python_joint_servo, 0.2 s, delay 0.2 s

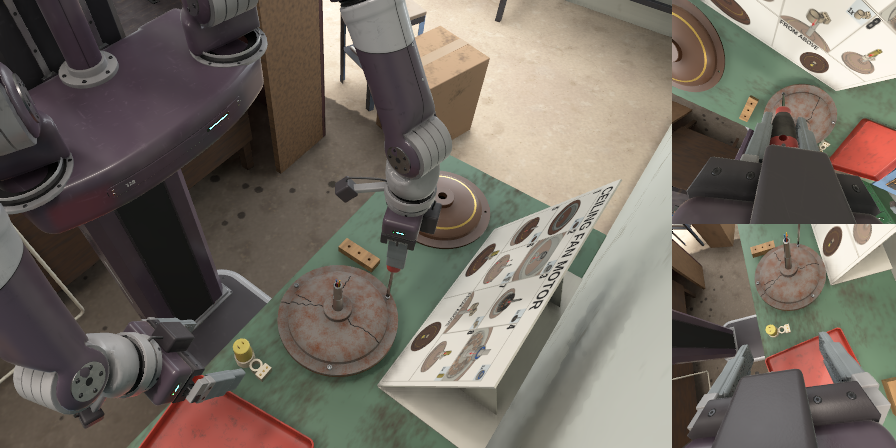R joints 22 14 59 88 51 45 -154, 369 -183 206, 4 58 -82, 100 -7 0, 94. L joints -9 33 32 84 0 32 29, 472 123 201, 0 0 -100, 35 -94 0, 33. Torso joints 864. Base. Camera 676 -288 865, -38 47 -80, 78 63 0
right.servo_j([0.387, 0.243, 1.035, 1.528, 0.896, 0.777, -2.682])
right.gripper.move(0.094)
left.servo_j([-0.155, 0.571, 0.558, 1.460, 0.008, 0.552, 0.511])
left.gripper.move(0.033)
torso.move(0.864)
base.move(0.000, 0.000, 0.000)

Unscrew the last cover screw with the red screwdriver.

right.servo_j([0.386, 0.243, 1.034, 1.528, 0.896, 0.777, -2.681])
left.servo_j([-0.152, 0.564, 0.568, 1.472, -0.004, 0.534, 1.158])
left.gripper.move(0.023)
